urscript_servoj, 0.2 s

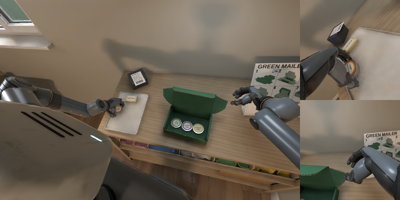R joints 33 74 -51 111 59 -28 71, 613 -204 1008, 4 61 -79, 99 -11 -3, 29, tips 16 24 124, 26 69 125, 6 70 125, -13 40 66. L joints 49 89 -114 99 -35 -21 136, 432 429 803, -1 9 -100, -100 -1 1, 70, tips 17 -3 124, 27 -90 125, 6 -90 125, -13 -40 66. Torso joints 750. Base. Camera 112 -113 1649, 45 36 -82, 44 -89 -15
servoj([0.5782, 1.2916, -0.8985, 1.9290, 1.0269, -0.4881, 1.2424]) # right
rq_move(178) # right
set_thumb([0.016, 0.024, 0.124]) # right
set_index([0.026, 0.069, 0.125]) # right
set_middle([0.006, 0.070, 0.125]) # right
set_ring([-0.013, 0.040, 0.066]) # right
servoj([0.8568, 1.5449, -1.9925, 1.7194, -0.6070, -0.3728, 2.3800]) # left
rq_move(69) # left
set_thumb([0.017, -0.003, 0.124]) # left
set_index([0.027, -0.090, 0.125]) # left
set_middle([0.006, -0.090, 0.125]) # left
set_ring([-0.013, -0.040, 0.066]) # left
set_torso([0.750])
set_base([0.000, 0.000, 0.0000])

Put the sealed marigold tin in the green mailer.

servoj([0.5802, 1.2906, -0.8992, 1.9271, 1.0289, -0.4886, 1.2406]) # right
rq_move(177) # right
set_thumb([0.017, 0.024, 0.124]) # right
set_index([0.025, 0.070, 0.125]) # right
servoj([0.8557, 1.5422, -1.9902, 1.7150, -0.6066, -0.3718, 2.3805]) # left
set_index([0.028, -0.090, 0.125]) # left
set_base([0.000, 0.000, 0.0001])
